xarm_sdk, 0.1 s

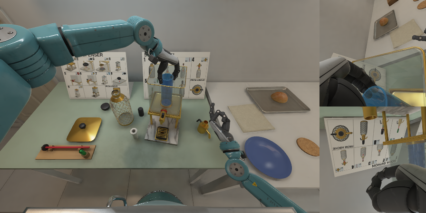R 449 -278 990, 72 -43 55, 65 71 -28, 0, tips 33 78 94, 29 110 121, 5 40 64. L 570 -37 1048, -3 1 -100, -50 86 2, 48, tips 15 -11 124, 21 -74 125, 4 -74 125. Base. Head 0 50. Camera 141 0 1371, 64 0 -77, 0 -100 0
right.set_servo_cartesian([449.5, -278.2, 990.3, -27.2, 52.1, -64.4])
right.set_gripper_position(0)
right.move_thumb(32.9, 78.2, 94.2)
right.move_index(28.6, 109.7, 121.2)
right.move_middle(5.1, 39.8, 64.0)
left.set_servo_cartesian([570.0, -37.4, 1048.2, 178.8, -1.2, -149.8])
left.set_gripper_position(428)
left.move_thumb(14.6, -10.8, 124.5)
left.move_index(20.5, -74.0, 125.3)
left.move_middle(4.0, -74.3, 125.3)
base.move(0.0, 0.0, 0.0)
head.move(0.0, 50.1)

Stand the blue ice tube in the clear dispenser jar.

right.set_servo_cartesian([449.5, -278.2, 990.2, -27.2, 52.1, -64.4])
right.move_thumb(32.9, 78.1, 94.1)
right.move_index(28.9, 109.9, 121.0)
right.move_middle(5.0, 39.9, 63.9)
left.set_servo_cartesian([566.5, -39.2, 1045.3, 178.9, -0.1, -149.8])
left.set_gripper_position(297)
left.move_thumb(15.3, -32.4, 121.5)
left.move_index(19.8, -59.7, 122.4)
left.move_middle(4.1, -66.7, 123.0)
base.move(0.0, 0.1, 0.0)
